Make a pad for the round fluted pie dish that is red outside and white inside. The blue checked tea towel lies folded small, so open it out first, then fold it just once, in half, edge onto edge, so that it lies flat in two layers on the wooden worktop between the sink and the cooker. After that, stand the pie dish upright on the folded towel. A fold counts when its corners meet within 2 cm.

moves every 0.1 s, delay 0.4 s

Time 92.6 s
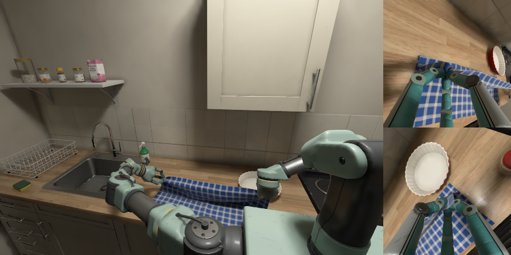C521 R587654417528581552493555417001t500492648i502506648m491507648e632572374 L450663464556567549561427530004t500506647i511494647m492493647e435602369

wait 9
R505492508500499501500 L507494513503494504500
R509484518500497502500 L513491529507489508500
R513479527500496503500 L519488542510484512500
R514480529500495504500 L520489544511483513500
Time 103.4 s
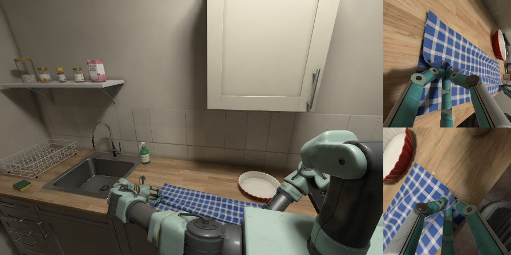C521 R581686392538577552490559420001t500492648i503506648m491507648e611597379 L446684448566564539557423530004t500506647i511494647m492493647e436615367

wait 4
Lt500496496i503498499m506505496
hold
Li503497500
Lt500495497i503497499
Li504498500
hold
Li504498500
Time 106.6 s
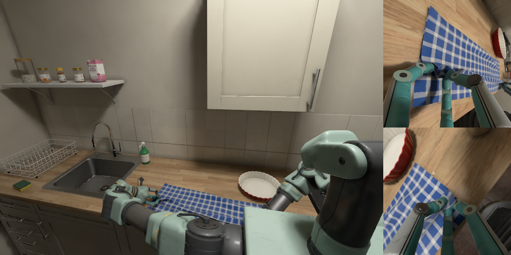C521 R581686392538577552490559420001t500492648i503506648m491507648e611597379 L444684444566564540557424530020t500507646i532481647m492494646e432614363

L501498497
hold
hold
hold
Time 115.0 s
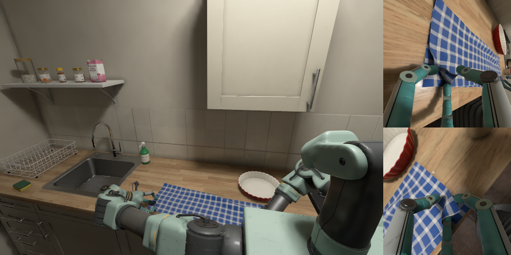C521 R581686391539576552494559419031t500476647i521512646m480511647e608596379 L439685437566564539557423530041t500529647i524486647m475486647e429613358

R491478485489499507500 L482477485
R496470489486498508500 L484469487
R508463496484495509500 L490463490500500502500
R520460501482492510500 L495461493499500504500
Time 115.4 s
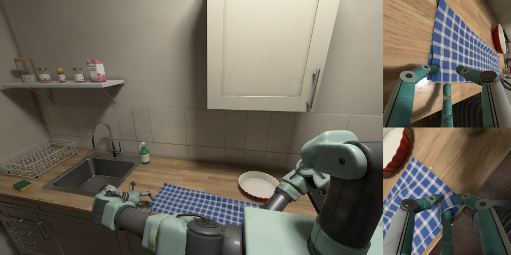C521 R578685387537580548492554416030t500477647i520512646m480511647e608596379 L435683434566564540557423530040t500528647i524486647m476486647e428612357

R534462507482487510500e579471486 L500464496499499506500
R545465511483484510500e585475477 L504467498498499508500
R552468514483482510500e586477469 L506471500498498509500
R552472514485483509500 L507475501498498509500
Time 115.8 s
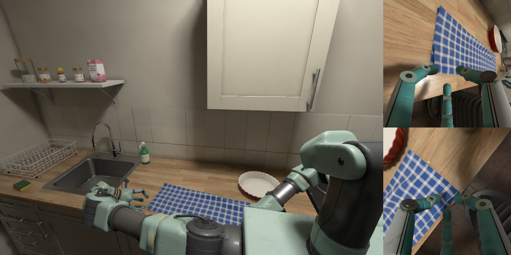C521 R577675384528590535491539408030t500477647i520512646m480511647e618590378 L429674431565565540558424530040t500528647i524486647m476486647e425607352

R537479510489488507500 L505482501499499507500
hold
L500497499500500501500
hold
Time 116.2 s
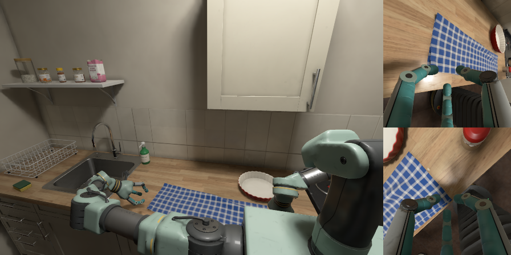C521 R591664387511598519505519402030t500477647i520512646m480511647e646581371 L429663431558572539564430532040t500528647i524486647m476486647e421600346

hold
hold
hold
R503499497 L503496498
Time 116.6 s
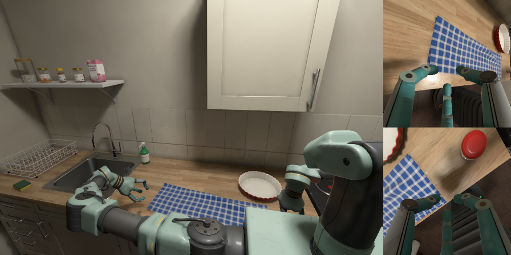C521 R598660389505599513512512401030t500477647i520512646m480511647e659578363 L430660431554574539567434533040t500528647i524486647m476486647e420598343

R503500498
R503500498
hold
hold
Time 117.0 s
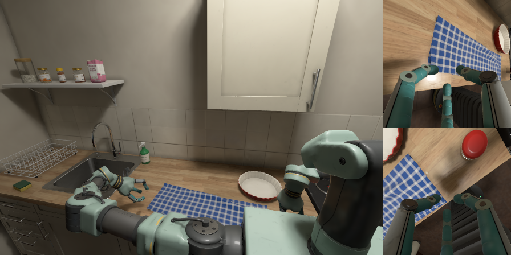C521 R598660389505599513512512401030t500477647i520512646m480511647e659578363 L430660431554574539567433533040t500528647i524486647m476486647e420598343

hold
R506499511502503502500t500492500i507504500m494504500 L525499506496495498500t500507500i506496500m494496500
R512499523504506505500t500488500i511506500m489506500 L548499513493489496500i507496500
R517500533505509507500t500489500 L568499520490485495500
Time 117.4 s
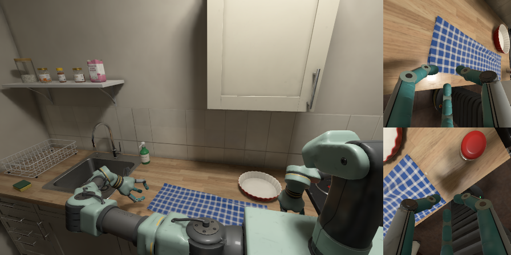C521 R598660389505599513512512401030t500477647i520512646m480511647e660579363 L430660431554574539567433533040t500528647i524486647m476486647e420598343

R520500536505509508500 L572498522489484495500
R519501536505510507500e510509494 L573498522489484494500t500501500e509501524
R518500536506509507500e512513494 L572498522489484494500e511501529
R517500535506509507500e510513494 L570499521489484494500e515499533
R517500535506509508500 L570499521489484494500
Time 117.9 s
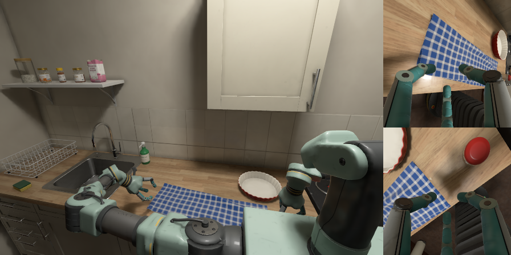C521 R602660397501599517504517401052t500466647i529517647m471517647e665582360 L445661436553575539559434546053t500535647i530483647m470482647e420598345

R518500535506510508500 L571499521489484493500
R518500535506510507500 L571498521489484493500
R518501535506510507500 L570500521489484494500
R517503534506509507500 L569501521490484494500
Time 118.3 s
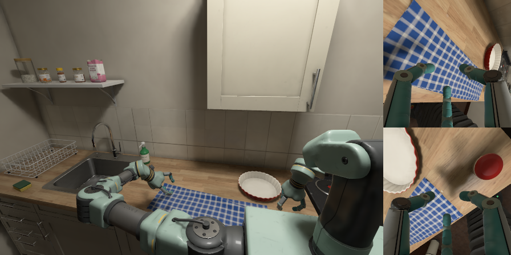C521 R608661408496597522493522403055t500465647i531518647m469517647e668584358 L467661442551577539547438563055t500535647i531482647m470482647e423598351

R516504533506509507500 L568503520490484495500
R516506532506509507500 L566504520490485494500
R516506532506509507500 L565505519490485494500
R516508531506509507500 L564506519490485494500
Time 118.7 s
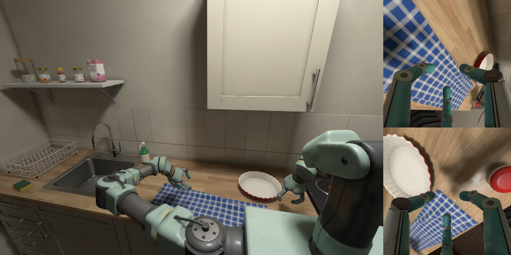C521 R614662422490595530478528406055t500465647i531518647m469517647e671590357 L494661450549579537528446579055t500535647i531482647m470482647e434598368

R516507531506508506500 L564507519490485495500e550504540
R516508531505508506500 L564507519490485495500e554503539
R516507532505509506500 L564507519491485495500
R515508531505509507500 L564507519491486495500
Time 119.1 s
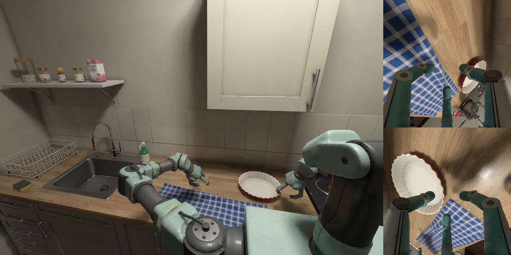C521 R619664432487592537468531410055t500465647i531518647m469517647e671595356 L514663456548580536512454588055t500535647i531482647m470482647e444599379

R515508531506509507500 L563506519491486495500
R515506531506509507500 L563505519490486494500
R515508531506509506500 L563506518490485494500
R515507529505508506500 L560506517491486495500
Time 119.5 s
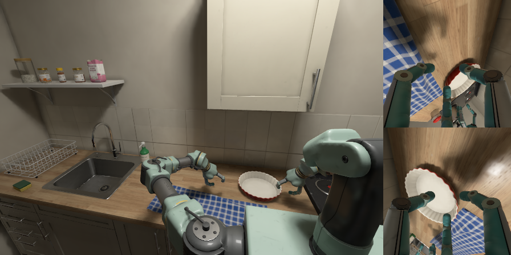C521 R625666444484589543457533416055t500465647i531518647m469517647e669601357 L536666462546582534493465593055t500535647i531482647m470482647e461600391

R510505520504506504500 L543505511494490497500
hold
R500498501
hold
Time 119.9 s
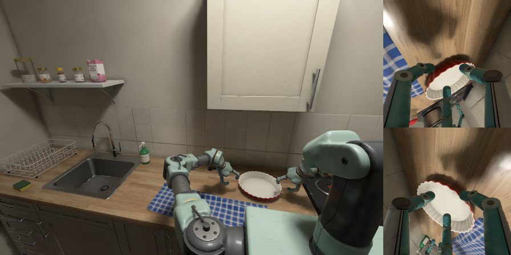C521 R631669455482584551446534423055t500465647i531518647m469517647e666607359 L558669469546583532476477594055t500535647i531482647m470482647e482603400

hold
L499498498
hold
R499499499 L500499499
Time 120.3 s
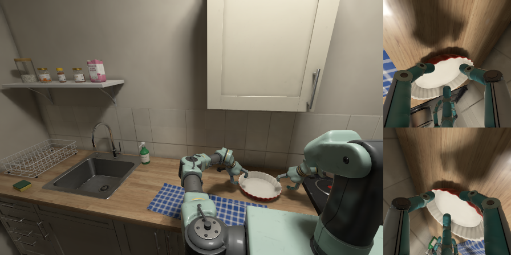C521 R634671461482582554440535428055t500465647i531518647m469517647e663610361 L569670472545584531467484593055t500535647i531482647m470482647e495605402

R497498499 L498500499
hold
hold
hold
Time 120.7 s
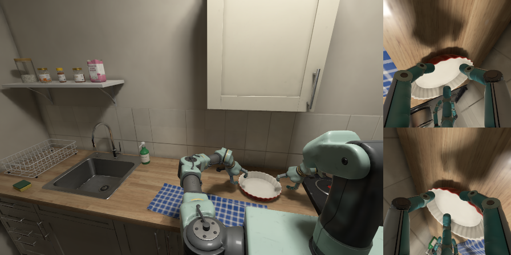C521 R633671461482582555441535428055t500465647i531518647m469517647e663610361 L568670471545583531467483593055t500535647i531482647m470482647e494605402

hold
hold
R499511504 L504511502
R498523509 L509523505
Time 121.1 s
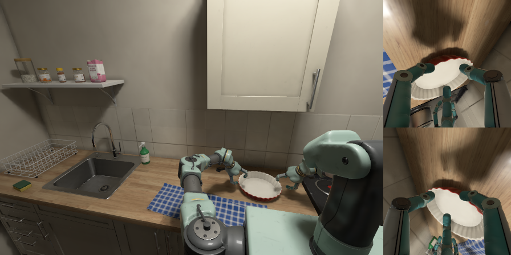C521 R633671461482582555440535428055t500465647i531518647m469517647e663610361 L568671472545584531467483593055t500535647i531482647m470482647e494605402

R496531511 L511531506
R496530511 L511530507
R496527509 L509527505
R496523507 L507523503
R497515503 L504515500
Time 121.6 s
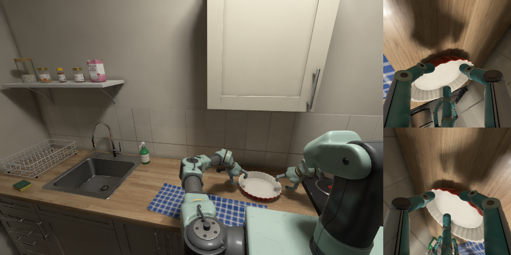C521 R632674462482582555441535428055t500465647i531518647m469517647e660612362 L569674473545584531467483593055t500535647i531482647m470482647e497608402

hold
hold
hold
hold
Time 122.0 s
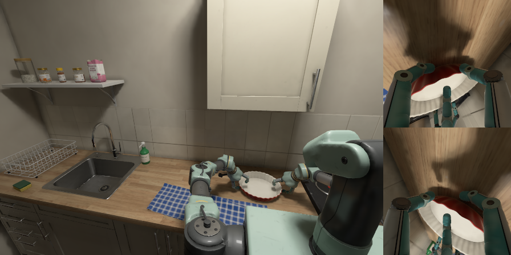C521 R631685467482582554441535427055t500465647i531518647m469517647e651618366 L573684476545584531467484593055t500536647i531482647m470482647e506615401

Ri502501501
hold
Rt500505500i497498501m505498500 Lt500495500i496502501m505503500
hold
